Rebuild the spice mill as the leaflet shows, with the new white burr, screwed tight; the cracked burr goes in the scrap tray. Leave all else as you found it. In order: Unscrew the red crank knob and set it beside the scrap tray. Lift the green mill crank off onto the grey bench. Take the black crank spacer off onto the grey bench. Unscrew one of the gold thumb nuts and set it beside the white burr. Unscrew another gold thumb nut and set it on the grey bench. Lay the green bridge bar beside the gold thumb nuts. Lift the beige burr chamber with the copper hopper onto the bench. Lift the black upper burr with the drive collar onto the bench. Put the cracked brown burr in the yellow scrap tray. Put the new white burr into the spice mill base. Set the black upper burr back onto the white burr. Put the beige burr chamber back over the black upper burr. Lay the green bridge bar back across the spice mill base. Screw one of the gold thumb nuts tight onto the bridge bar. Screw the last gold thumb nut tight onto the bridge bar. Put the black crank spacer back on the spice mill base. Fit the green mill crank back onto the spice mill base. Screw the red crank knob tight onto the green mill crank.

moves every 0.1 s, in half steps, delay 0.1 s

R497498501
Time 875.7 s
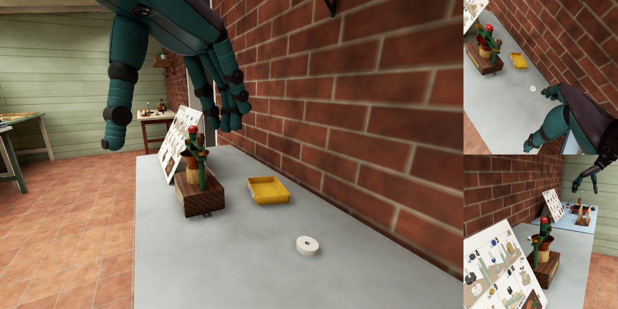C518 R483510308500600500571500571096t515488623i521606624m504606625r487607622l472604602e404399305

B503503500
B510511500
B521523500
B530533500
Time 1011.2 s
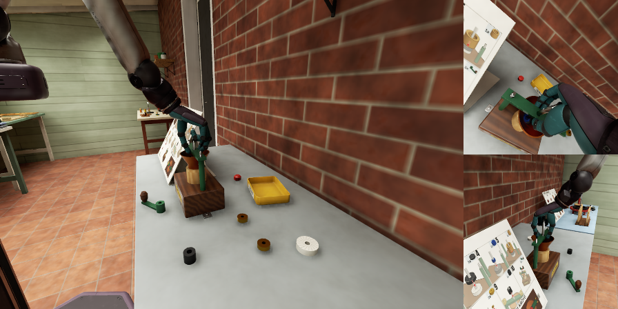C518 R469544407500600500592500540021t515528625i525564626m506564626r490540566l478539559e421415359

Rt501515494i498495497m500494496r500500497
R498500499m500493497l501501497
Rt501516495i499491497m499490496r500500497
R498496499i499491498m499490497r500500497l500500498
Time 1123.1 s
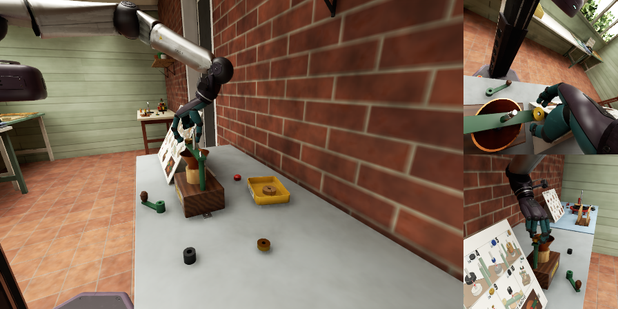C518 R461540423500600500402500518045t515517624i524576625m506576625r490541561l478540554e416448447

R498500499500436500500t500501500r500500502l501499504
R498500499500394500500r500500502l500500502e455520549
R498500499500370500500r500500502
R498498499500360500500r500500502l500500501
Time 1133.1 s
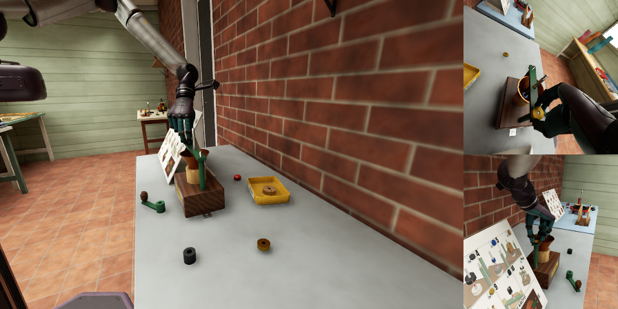C518 R461541423501600500483500402021t514528624i524564625m507563625r490543556l478541551e399428455

R499500497501640503500t507520494i498489496m499490496
R499500497503640503500
R497498497503640503500t510519494
R497498497503620503500
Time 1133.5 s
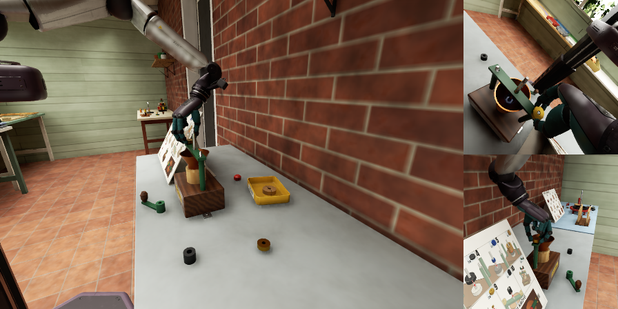C518 R462541423502600499417501444021t511528624i525563625m507565626r490543556l478541551e413435446

R495498503503578503500i498493498m499486495
hold
R494498505502514501500t511519494m499484494
hold
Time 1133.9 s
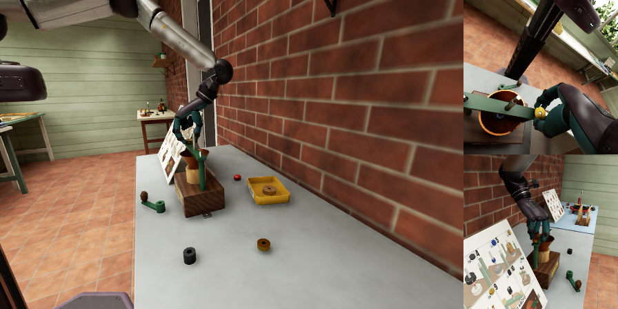C518 R462541422500600499400500493020t512529624i525561625m506567626r490543556l478541551e420436438

hold
hold
Rt509514496i498494498m500489496
R494498505502506501500t503505499i499498500m500496499
R494498505502508501500t500499500i500501500m500501500
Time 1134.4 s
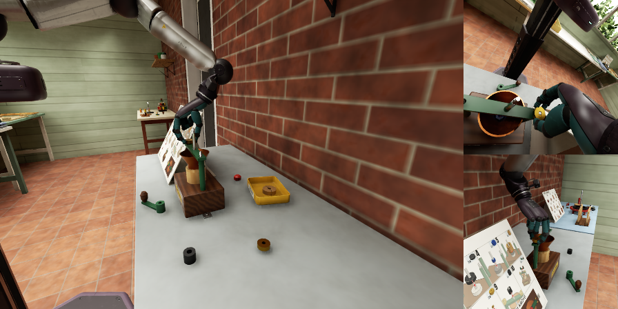C518 R462541422501600499400501495020t513529624i525562625m506566626r490543556l478541551e420436438

R494498505502508501500t500497500i500503500m500503500
Rt501495500i500505500m500505500
Rt502489500i499512500m500510499r500498503l500500503
Rt502491500i498513500m500508499r500499503l500499503
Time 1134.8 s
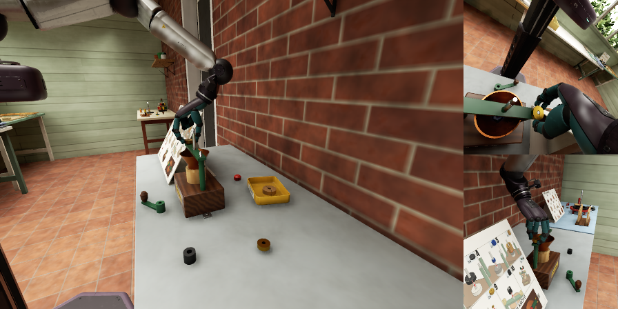C518 R462541424501600500400501498029t513525624i526566625m506570626r490543556l478541551e420436437

Rt502495500i498508500m500504499r500498507l501498506
Rr500500504l500499504
Ri499499500r500500504l500500503
R499498497r500500502l500500502
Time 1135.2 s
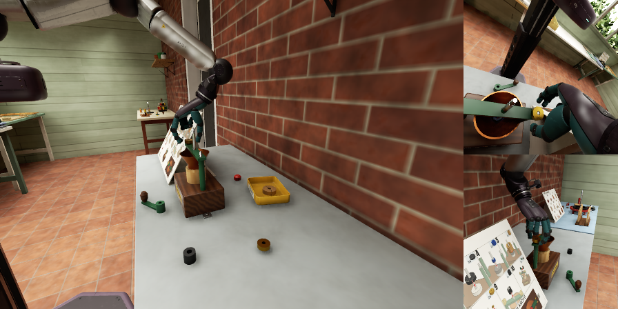C518 R461541423501600500400501499044t515518624i524577625m506576625r490541562l478540557e420436437

R497498495i500499500r500500502
hold
Rr500499501l500500501
Rr500499501
hold
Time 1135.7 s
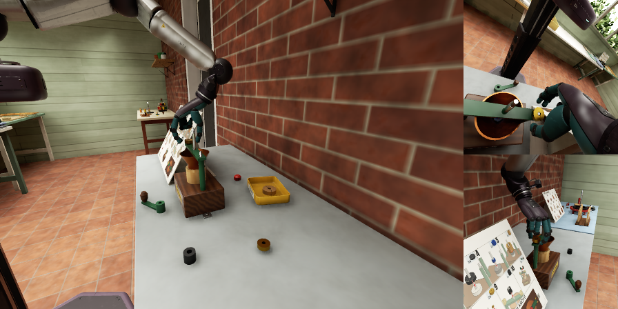C518 R461541423500600500400500499043t515518624i524576625m506576625r490540565l478539559e420436437

Rr500500501l501499501
Rr500500501
R498500499500478500500
R498500499500438500500
R498500499500398500500
R498498499500376500500
R498496499498368499500
